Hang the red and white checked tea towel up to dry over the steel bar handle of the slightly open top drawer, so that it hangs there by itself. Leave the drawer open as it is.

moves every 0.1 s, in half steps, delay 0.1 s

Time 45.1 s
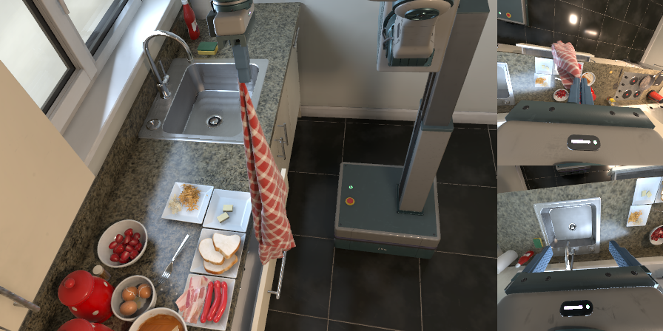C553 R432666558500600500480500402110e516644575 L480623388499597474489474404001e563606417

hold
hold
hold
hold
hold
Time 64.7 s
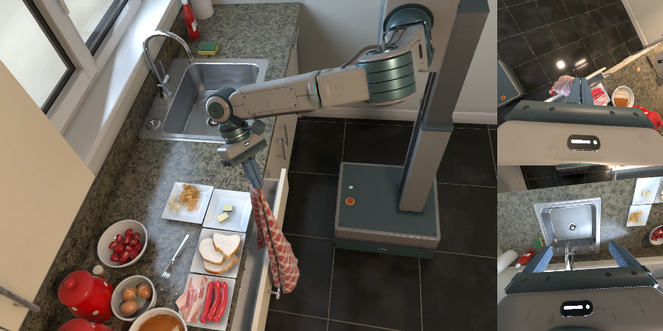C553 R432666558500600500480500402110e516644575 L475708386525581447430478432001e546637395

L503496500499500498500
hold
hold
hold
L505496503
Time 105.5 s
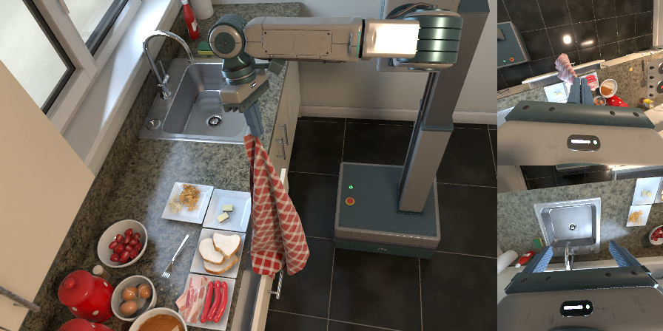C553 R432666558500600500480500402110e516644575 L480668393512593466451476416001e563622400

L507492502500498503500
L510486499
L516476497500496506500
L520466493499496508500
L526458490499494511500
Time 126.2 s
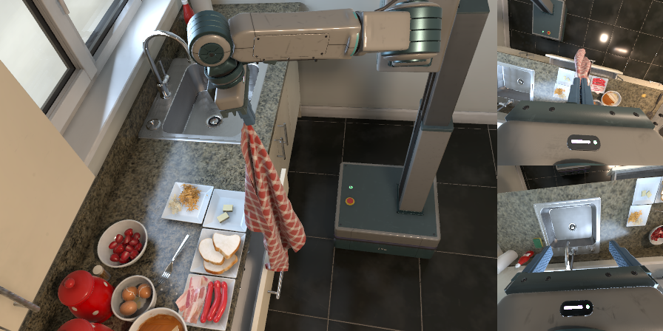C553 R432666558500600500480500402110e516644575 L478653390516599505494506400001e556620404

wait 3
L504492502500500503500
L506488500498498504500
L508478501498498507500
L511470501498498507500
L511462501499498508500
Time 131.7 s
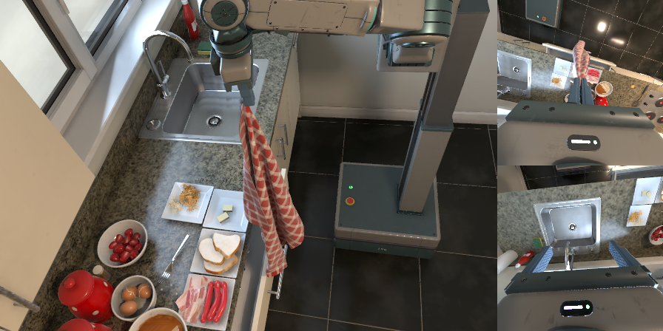C553 R432666558500600500480500402110e516644575 L479638389505600501499501400001e561615408

hold
hold
hold
hold
hold
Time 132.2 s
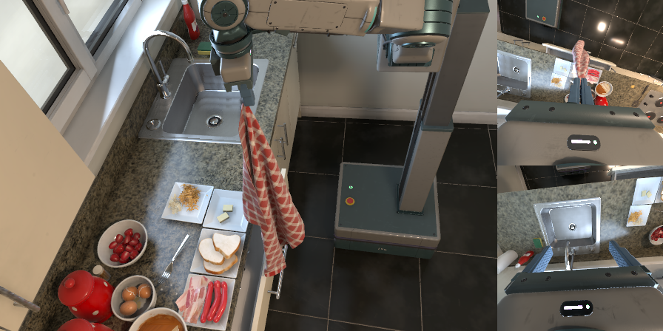C553 R432666558500600500480500402110e516644575 L479638389505600501499501400001e561615408

hold
hold
hold
hold
hold
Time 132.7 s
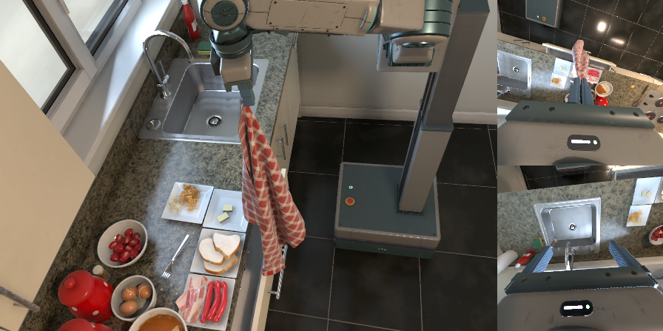C553 R432666558500600500480500402110e516644575 L479638389505600501499501400001e561615408

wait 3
L505498503
L505502503
L505506503503502500500
L505510503
L505512503504504499500
L504514505
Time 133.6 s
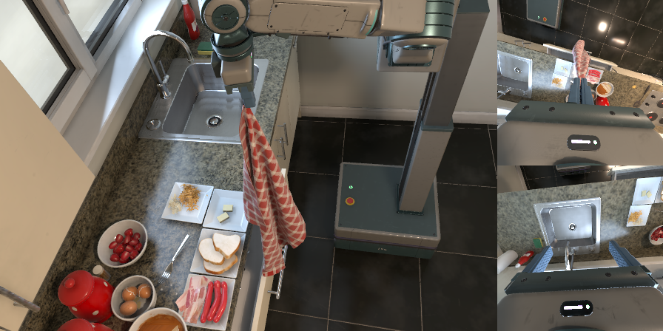C553 R432666558500600500480500402110e516644575 L480640389505600502498502400001e561616407

L500510506500502497500
L492508507
L489504509
L488502508499498498500
L491500508
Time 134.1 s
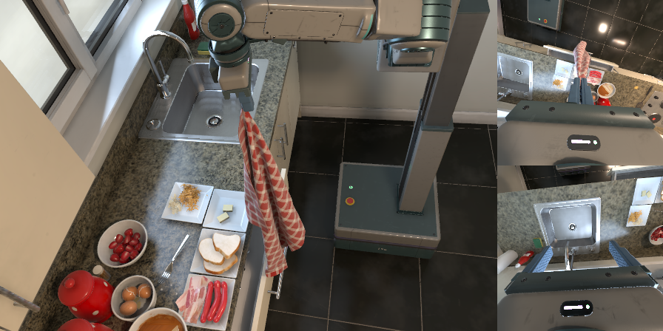C553 R432666558500600500480500402110e516644575 L478643389506600503497503400001e560616406

L494498505
hold
hold
hold
hold
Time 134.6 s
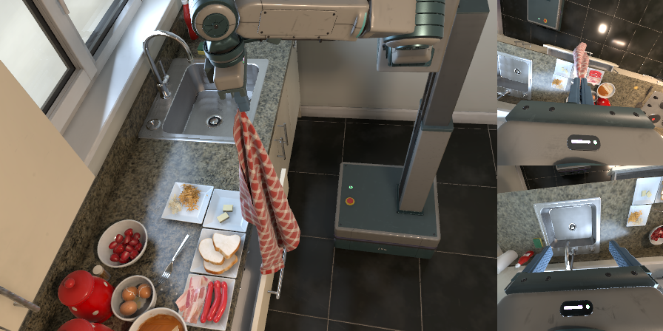C553 R432666558500600500480500402110e516644575 L476643390507600502497502400001e558616408

hold
hold
hold
hold
hold
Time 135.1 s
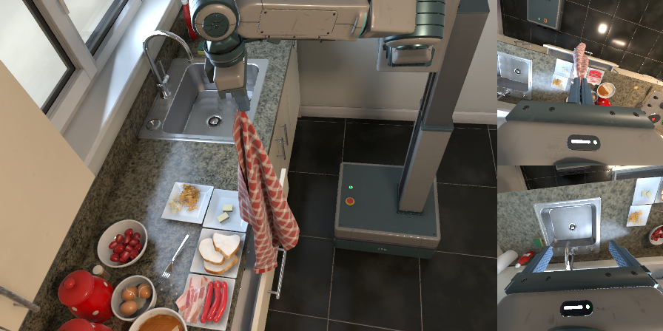C553 R432666558500600500480500402110e516644575 L476643390507600502497502400001e558616408

hold
hold
hold
hold
hold
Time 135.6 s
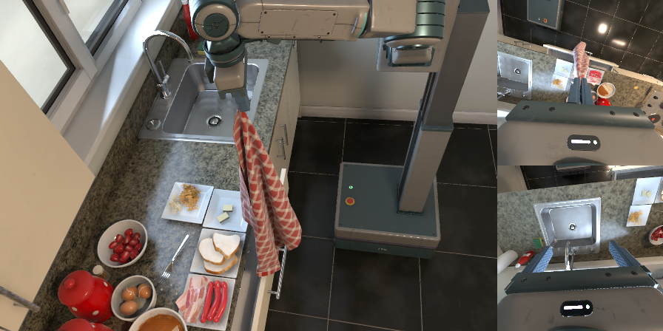C553 R432666558500600500480500402110e516644575 L477643390507600502497502400001e558616408

hold
hold
hold
hold
hold
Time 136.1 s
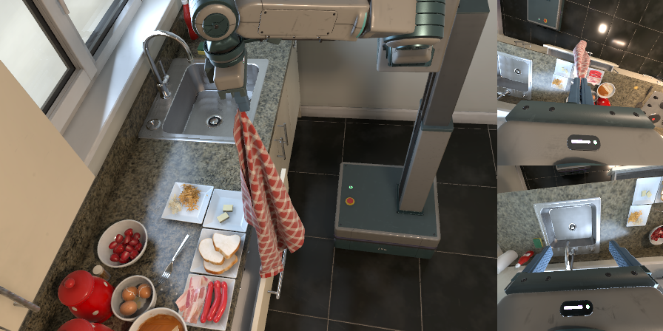C553 R432666558500600500480500402110e516644575 L476643390507600502497502400001e558616408

hold
hold
hold
hold
hold
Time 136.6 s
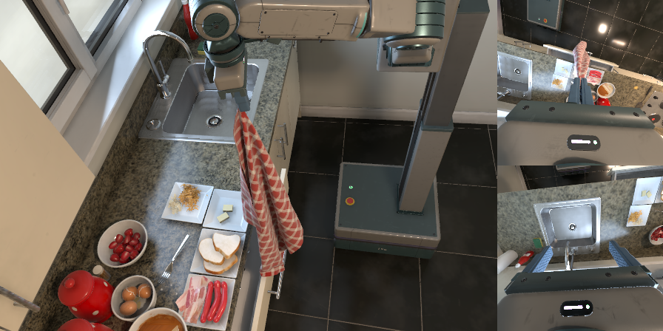C553 R432666558500600500480500402110e516644575 L477643390507600502497502400001e558616408

hold
hold
hold
hold
hold
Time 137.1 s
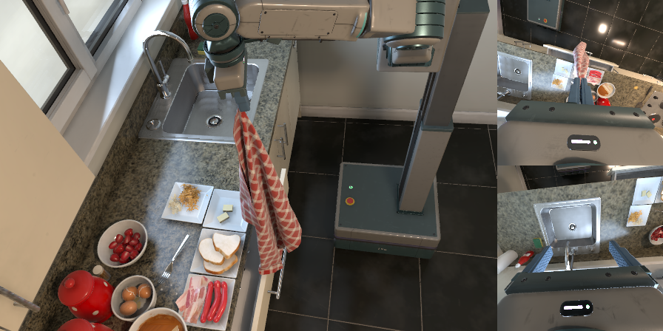C553 R432666558500600500480500402110e516644575 L477643390507600502497502400001e558616408

hold
hold
hold
hold
hold
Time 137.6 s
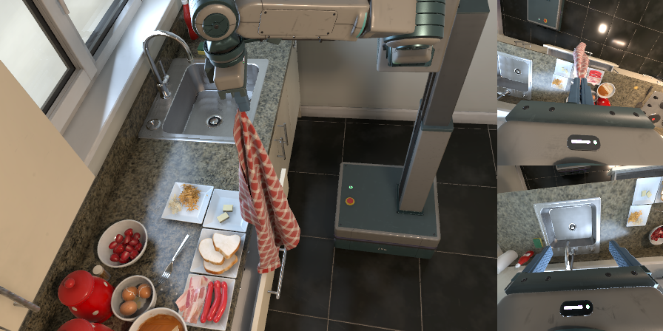C553 R432666558500600500480500402110e516644575 L476643390507600502497502400001e558616408

hold
hold
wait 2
L505498503
L508500503501500502500
L511504504503502500500
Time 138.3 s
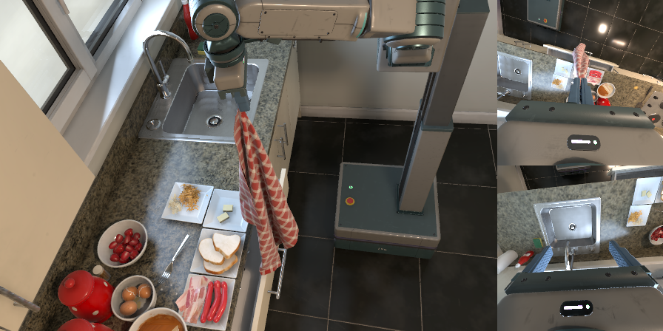C553 R432666558500600500480500402110e516644575 L477643390507600502497502400001e558616408

L517508504504502499500
L518510505506504498500
L518512505507504496500
L515514505507506496500
L514516507506506498500
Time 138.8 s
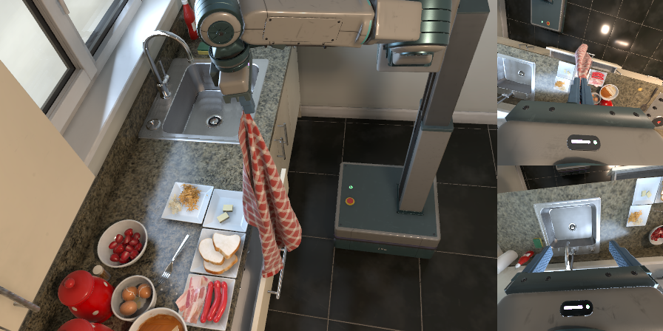C553 R433666558500600500480500402110e516644575 L479645390508600506495506400001e560617405

L511516506506506498500
L511518506506504498500
L511518506506504498500
L512518505504504499500
L514516504503506500500
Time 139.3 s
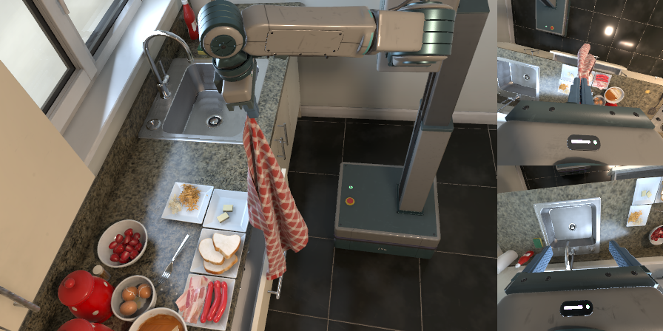C553 R432666558500600500480500402110e516644575 L480650391510599510492511401001e561621402

L517514504503506500500
L518514503500506500500
L518514503500506500500
L518512503498506501500
L515512502500506500500
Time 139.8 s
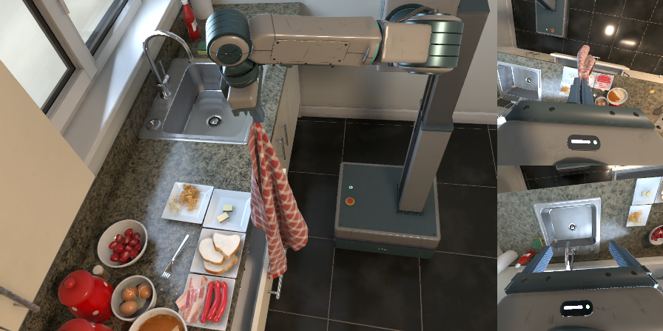C553 R432666558500600500480500402110e516644575 L483653391510599510488511401001e564624399

L514510501500506500500
hold
L508502503
hold
hold
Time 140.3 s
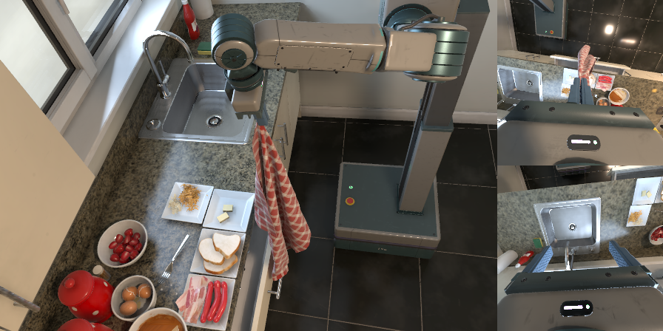C553 R432666558500600500480500402110e516644575 L484655391511599510485511402001e566626396

L505496503
hold
hold
hold
hold
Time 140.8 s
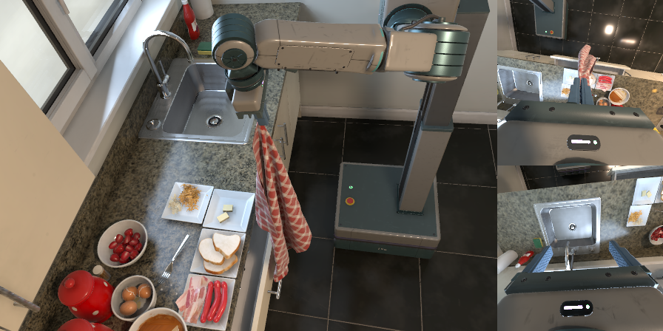C553 R432666558500600500480500402110e516644575 L484655391511599510485511402001e566626396

hold
hold
hold
hold
hold
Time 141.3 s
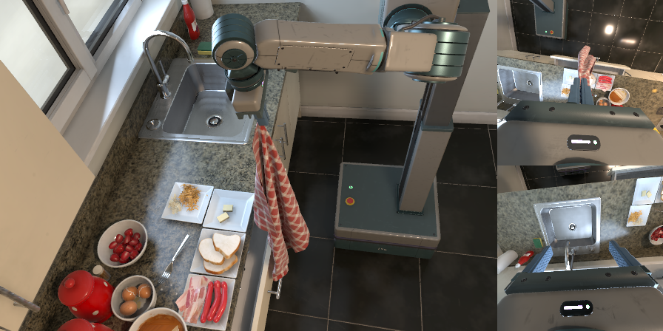C553 R432666558500600500480500402110e516644575 L484655391511599510485511402001e566626396

hold
hold
hold
hold
hold
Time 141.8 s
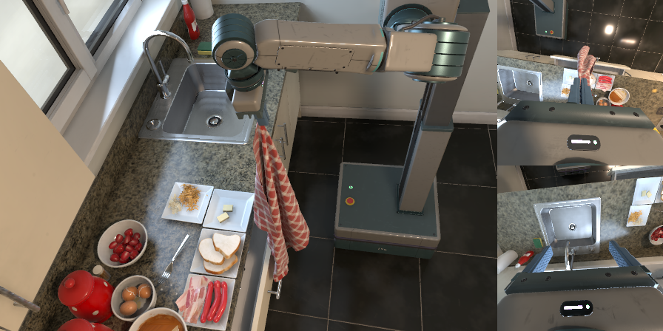C553 R432666558500600500480500402110e516644575 L484655391511599510485511402001e566626396

hold
hold
hold
hold
hold
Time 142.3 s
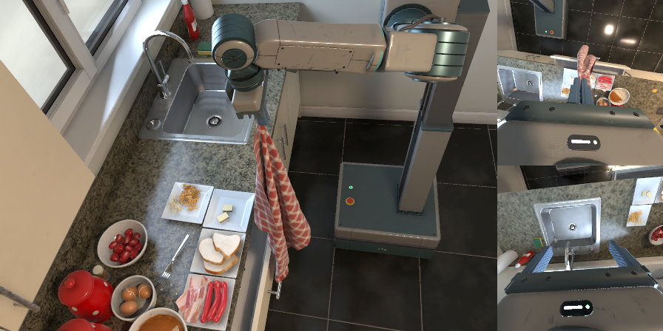C553 R432666558500600500480500402110e516644575 L484655391511599510485511402001e566626396

hold
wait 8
L501494502500498500500
L497490503500496500500
L490486504500494500500
L484482503500492497500
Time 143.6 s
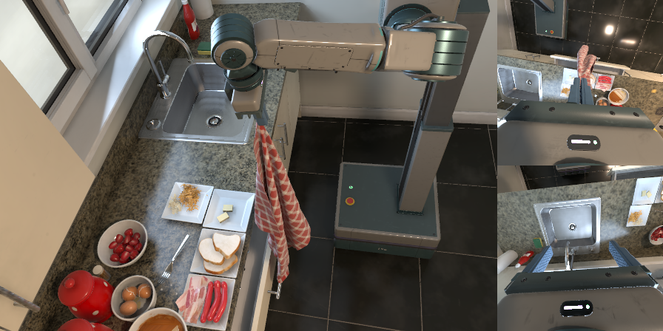C553 R432666558500600500480500402110e516644575 L484655391511599510486511402001e565626397

L480480504500490497500
L477478504500490497500
L477476504499490498500
L481472503497490500500
L487470501496492501500
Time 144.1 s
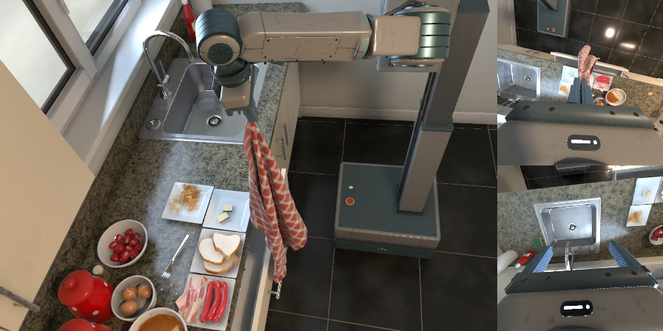C553 R432666558500600500480500402110e516644575 L478651391512599510493511401001e559621403

L493470501495494504500
L497472500495494504500
L498474501495496504500
L498482501
L498490501498498501500
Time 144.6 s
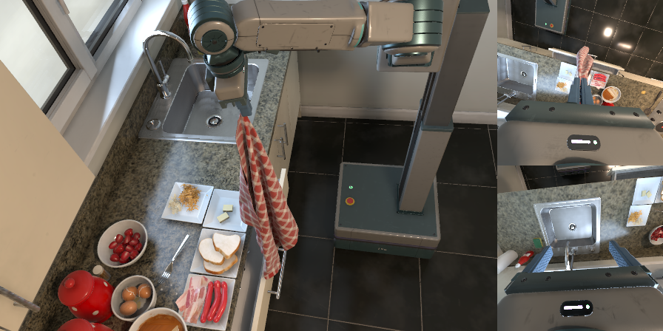C553 R432666558500600500480500402110e516644575 L477646391510599508497508400001e557618406

L500500503
L503508503503500497500
L507518502506502498500
L510526502509504498500
L514528501509504498500
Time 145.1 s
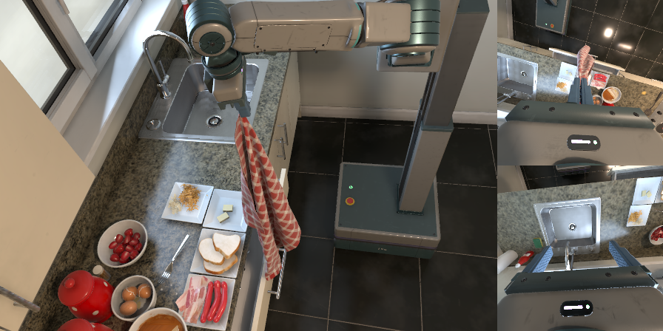C553 R432666558500600500480500402110e516644575 L476649391511599510496510401001e556619405

L516526500509504498500
L518524500507506499500
L520522499506506500500
L521520497504506502500
L521520497501506502500
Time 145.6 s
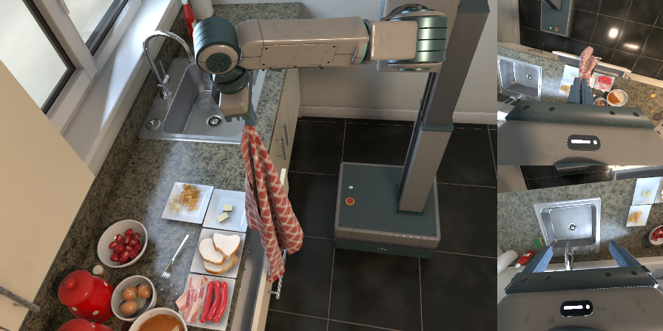C553 R432666558500600500480500402110e516644575 L479654390512598514493515401001e558623401

L520520496503506500500
L517522498503506500500
L513522499504504499500
L510522499503504500500
L507518499
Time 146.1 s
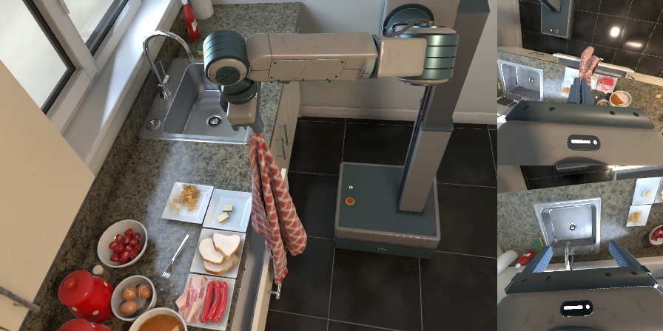C553 R433666558500600500480500402110e516644575 L481659389512598516489517402001e562627396

L506510500503502500500
L507504502
hold
hold
hold
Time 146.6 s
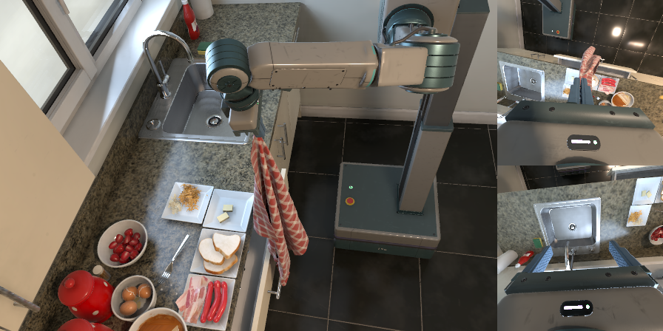C553 R432666558500600500480500402110e516644575 L482661389513598517488518402001e562630394

hold
hold
hold
hold
hold
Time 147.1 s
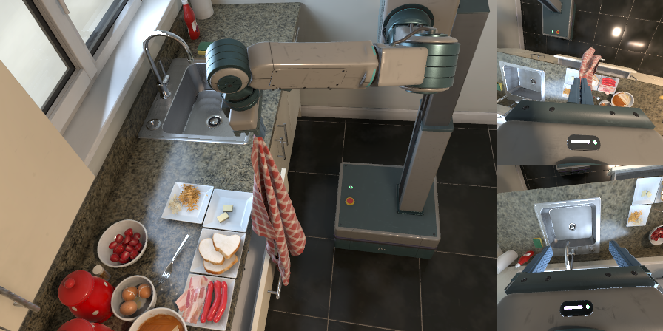C553 R432666558500600500480500402110e516644575 L482661389513598517488518402001e562630394

hold
hold
hold
hold
hold
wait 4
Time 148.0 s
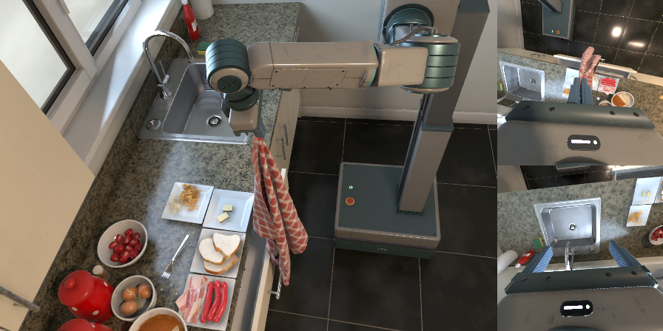C553 R432666558500600500480500402110e516644575 L482661389513598517488518402001e562630394

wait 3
L503492503500500503500
L500484503500500506500
L497472505498502513500
L495462507498504515500
L491452508496506520500
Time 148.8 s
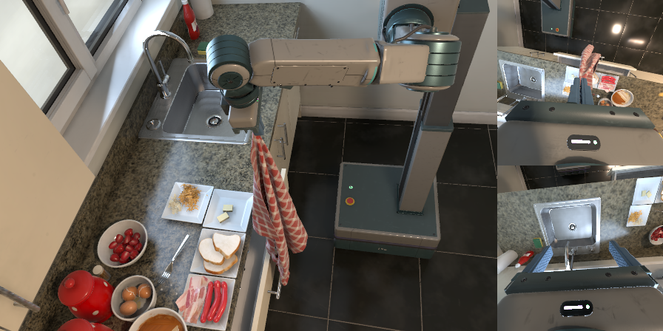C553 R432666557500600500480500402110e516644575 L481659389509598516487517402001e563629395

L491448508496506520500
L491446508494506521500
L490450506496504520500
L490454506495502518500
L491458505496502517500
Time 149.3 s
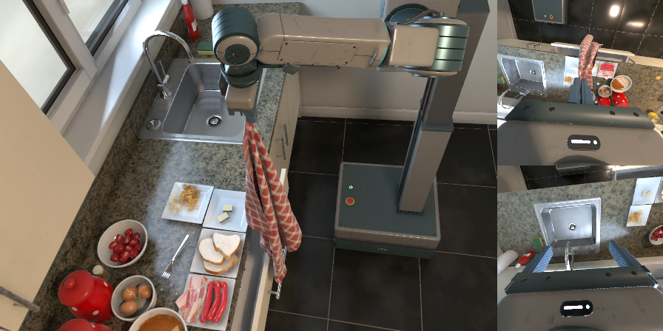C553 R432666558500600500480500402110e516644575 L478650390496599513482512402001e566625397

L491464505496500514500
L493466504496500514500
L495472504
L498478504497500508500
hold
